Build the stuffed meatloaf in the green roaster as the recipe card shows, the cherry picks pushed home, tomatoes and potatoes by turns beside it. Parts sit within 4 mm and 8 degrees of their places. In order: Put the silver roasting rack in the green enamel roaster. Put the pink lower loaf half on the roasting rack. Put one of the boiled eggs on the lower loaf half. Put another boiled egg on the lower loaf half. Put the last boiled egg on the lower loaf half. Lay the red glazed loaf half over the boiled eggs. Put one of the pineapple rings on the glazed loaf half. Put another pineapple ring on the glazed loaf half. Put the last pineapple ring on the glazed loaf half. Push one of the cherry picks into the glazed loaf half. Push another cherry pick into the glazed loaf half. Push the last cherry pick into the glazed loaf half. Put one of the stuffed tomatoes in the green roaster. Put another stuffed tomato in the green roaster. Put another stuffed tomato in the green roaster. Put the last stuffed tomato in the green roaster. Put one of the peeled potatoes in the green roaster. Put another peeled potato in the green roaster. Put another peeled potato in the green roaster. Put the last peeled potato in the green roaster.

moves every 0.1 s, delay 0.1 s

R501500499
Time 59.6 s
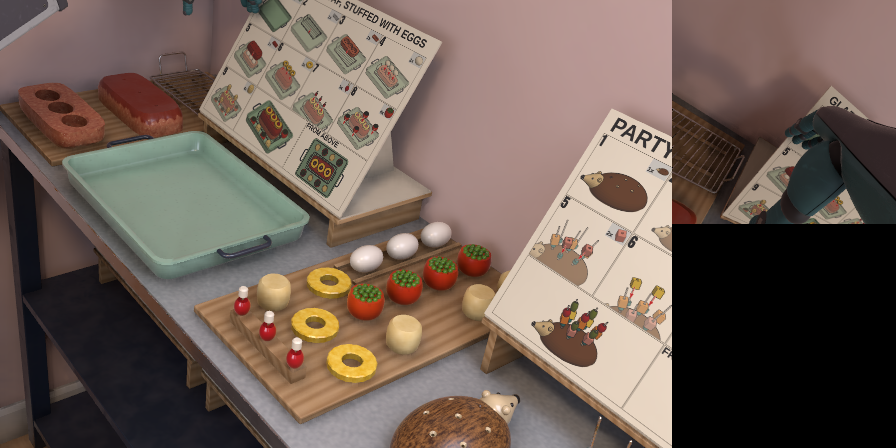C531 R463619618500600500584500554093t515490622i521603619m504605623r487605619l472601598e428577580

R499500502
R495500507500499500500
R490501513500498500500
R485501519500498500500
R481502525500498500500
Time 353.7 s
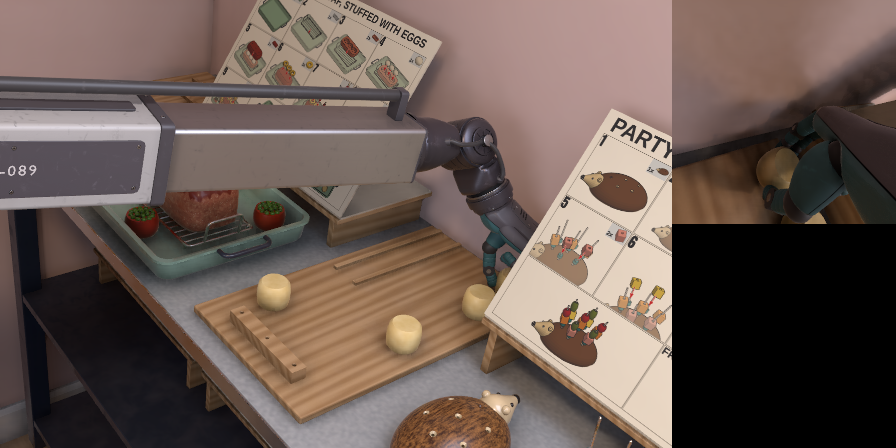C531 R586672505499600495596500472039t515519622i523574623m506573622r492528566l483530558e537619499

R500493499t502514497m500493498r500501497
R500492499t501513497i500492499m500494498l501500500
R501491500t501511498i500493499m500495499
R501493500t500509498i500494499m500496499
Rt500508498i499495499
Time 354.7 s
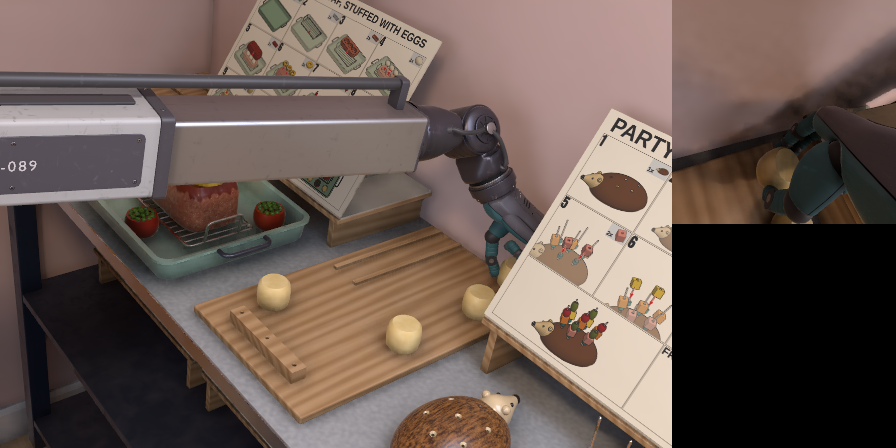C531 R586667505499600495596500472039t515519622i524574623m506572623r492529564l483531556e537615499

R489479496t501512498i499492499m500494498
R484475493t501511498i499493499m500495498
R476476489500502500500t501510498i499494499m500496499
R468480487500503500500t501509498
R462487486500503501500t501511498
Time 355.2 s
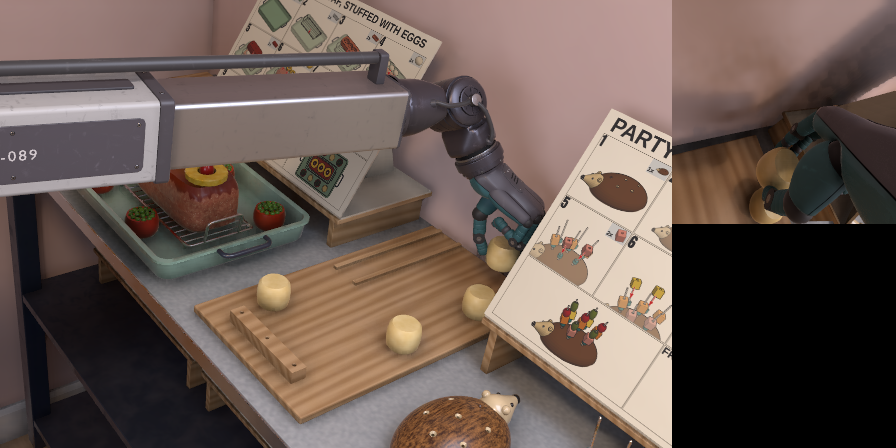C531 R577656501499600495596500471040t515518622i524573623m506572623r492529564l483531556e530605496

R460491485500504501500t501513497i500493499m500495498
R458494484499504500500t501515497i499492499m500494498
R458495484499504500500t501516497i499492499
R458495485500504501500t502517496i499490499m500492498
R457494486500504501500
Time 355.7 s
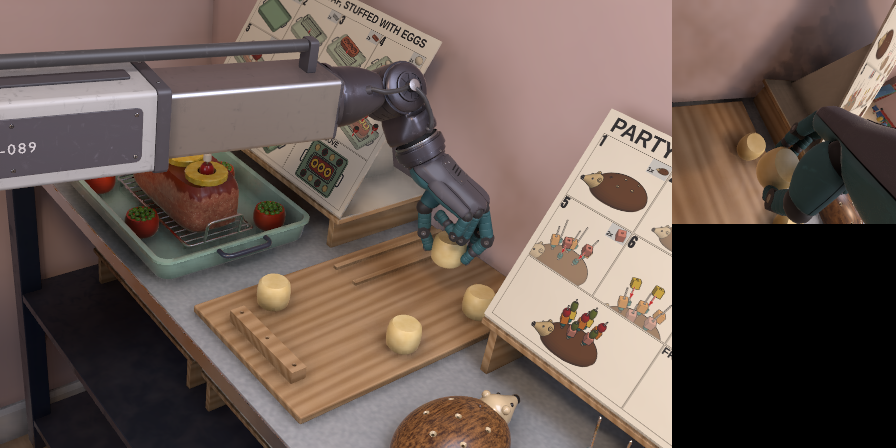C531 R555652492499600495593499464039t515519622i524573623m506572623r492529564l483531556e509601488

R456495489500504501500t501515497
R456496492499504501500t501514498i499492499m500493499
R456496496499504501500t501512498i499493499m500495499
R455496499500504501500t501510498i499494499m500496499
R455497503500504501500t501507498i499495499m500497499l500500501
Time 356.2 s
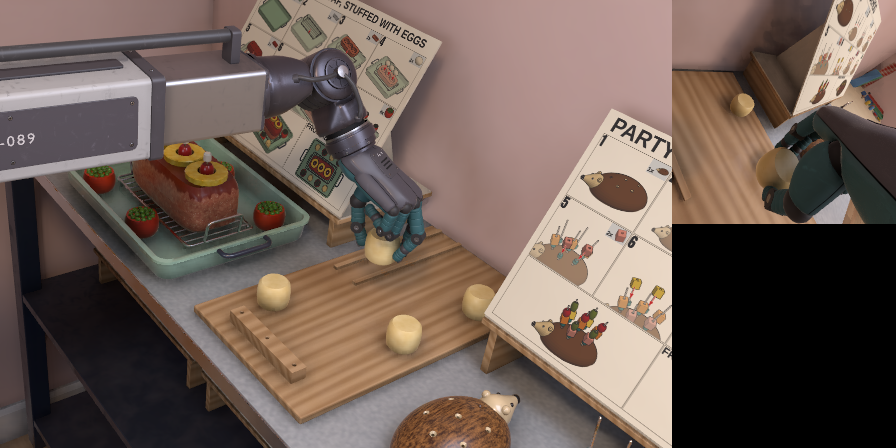C531 R532649487499600495591499458039t515518622i524573623m506572623r492529564l483531556e488599483

R456498507500504501500t501505499i499496499m500498499r499501500l500500503
R457499511500504501500t501507499m500497499r499501502l501500504
R457500514500504501500t501513498i499494500m500496499
R459501517500504501500t502519496i499491499m500493498r500500499l501500501
R460500519500504501500t502520496i499489499m500492498r500500497
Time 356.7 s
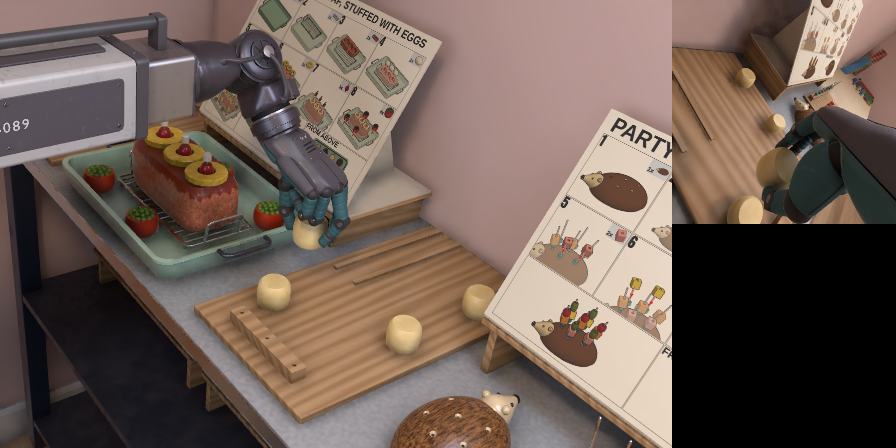C531 R508648491498600496587499451039t515518622i524573623m506572623r492530567l483531559e466598485

R461499520500504501500t501515496i499490498l500500499
R460499520500504501500t501512498i499492499m500494499
R460500519500504501500t501509498i499494499m500496499r500499498l501500499
R459501519500504501500t501508498i499495499m500497499l501500500
R460501520500504501500t501508499r500500499
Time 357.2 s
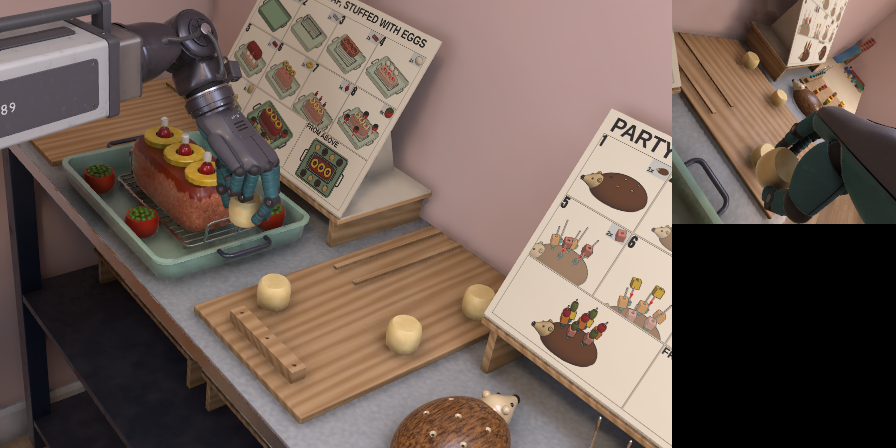C531 R488648499498600496584499445039t515518622i524573623m507572623r492529564l483531557e448598493

R461501522500504501500l501500502
R463502524500503501500t501514498i499493500m500495499
R465503527t502518496i499491499m500493498l501500501
R466503529500499502500
R467503530500498502500t501512498i499492499m500494499r499500498
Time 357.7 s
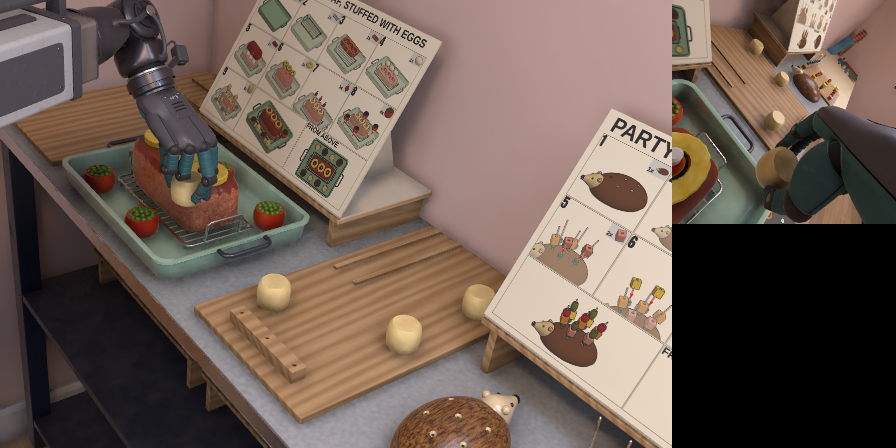C531 R466649510498600496581499441039t515519622i523573623m507572623r492529565l483531558e432598503

R469503532501497501500t501508498i500494499m500496499l500500499
R471503534501496501500t501507498i500495499m500497499l500500501
R472503535500496501500t501505499i500496499m500498499r500501500l501500502
R472503534500496501500t501508499i499495500m500497500r500500502l501500504
R474505532500496501500t501513498i499494500m499495499r500500501l501500503
